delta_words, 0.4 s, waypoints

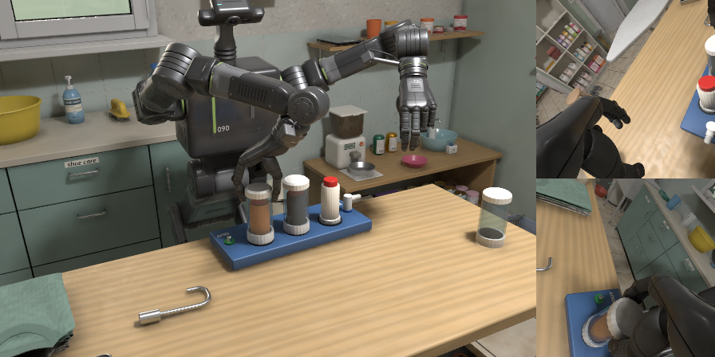R -34 438 955, 0 100 0, -96 0 27, 49, tips 15 14 124, 24 78 125, 5 78 126, -10 40 60, -21 40 54. L 300 363 1068, 0 100 0, 10 0 99, 60, tips 15 -10 124, 23 -84 126, 6 -84 125, -10 -40 66, -21 -39 60. Camera 576, -1 39 92, 100 3 0

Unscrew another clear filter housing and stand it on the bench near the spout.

R right 1 up 1 ccw 11 close 14t503535491i498482497m500482495r500501497l500500497 L right 0 open 1t500501500i500500500m500500500r499500500l500500500
